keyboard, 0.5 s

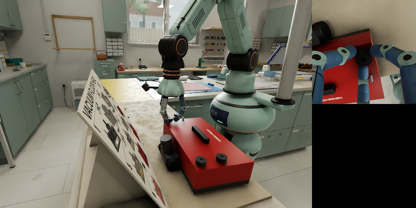R 56 250 567, 0 100 0, 52 0 86, 27, tips 0 -21 146, 18 8 146, -21 10 147. Base. Camera 353, 1 33 94, 100 -2 0

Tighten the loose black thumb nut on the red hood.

> d1 q57 z9 thumb 0 -2 0 index 1 2 0
